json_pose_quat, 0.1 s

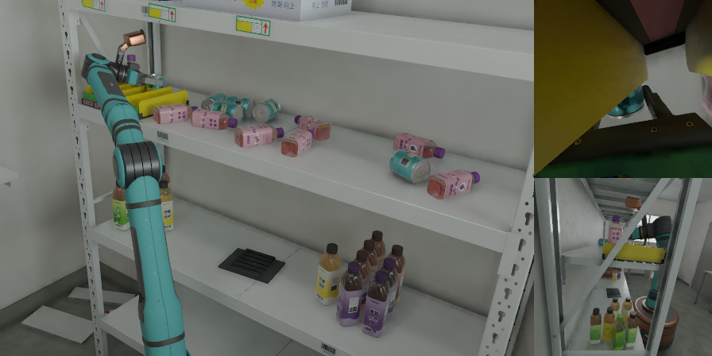R 731 458 590, 81 -53 -28, 55 84 0, 66. Base. Camera -874 -625 1043, 85 33 -40, 38 -92 5
{"arm": {"position": [0.731, 0.458, 0.590], "rotation": [0.577, 0.227, 0.765, -0.172], "gripper": 0.066}, "base": [0.000, 0.000, 0.000]}

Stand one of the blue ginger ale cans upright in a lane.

{"arm": {"rotation": [0.576, 0.230, 0.765, -0.175], "gripper": 0.080}}
